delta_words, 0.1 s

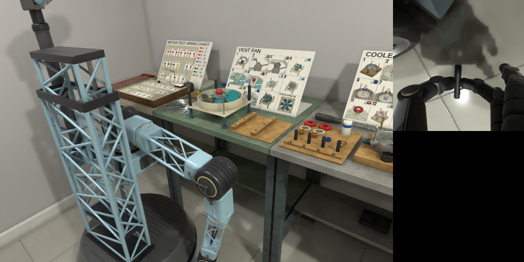R -29 1276 825, 0 99 12, 92 -5 39, 6, tips 0 -17 158, 30 95 176, 0 12 160, -30 95 176. Camera 1322, -4 45 89, 100 8 0

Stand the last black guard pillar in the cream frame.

R right 4 up 19 near 7 close 6t500506497i500500499m500489494r500500500
